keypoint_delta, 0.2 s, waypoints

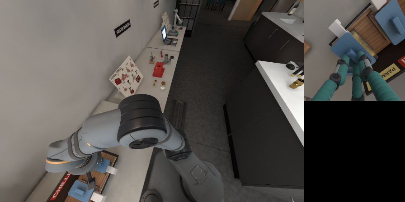R -276 592 72, -17 98 5, -29 0 -96, 22. Base. Camera 779, 0 79 62, 100 0 0

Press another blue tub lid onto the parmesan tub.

R478513501497501489503500507 B500500500
